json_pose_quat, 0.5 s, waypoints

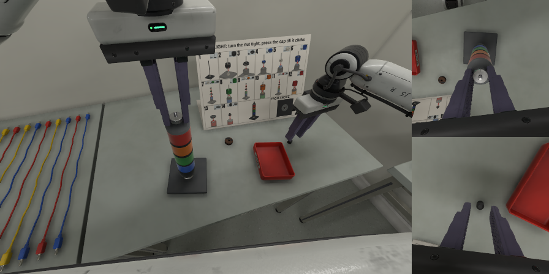R 465 -351 46, 0 0 -100, -26 97 1, 34. L 364 31 270, -1 1 -100, -13 99 1, 25. Base. Head -5 52. Camera 145 -7 481, 61 -5 -79, -9 -100 0
{"right": {"position": [0.465, -0.351, 0.046], "rotation": [0.002, 0.130, -0.991, -0.002], "gripper": 0.034}, "left": {"position": [0.364, 0.031, 0.270], "rotation": [0.003, 0.064, -0.998, -0.004], "gripper": 0.025}, "base": [0.000, 0.000, 0.000], "head": [-0.089, 0.909]}

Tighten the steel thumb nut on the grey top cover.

{"right": {"position": [0.465, -0.351, 0.047]}, "left": {"rotation": [0.001, -0.322, -0.947, -0.005], "gripper": 0.021}, "head": [-0.087, 0.909]}
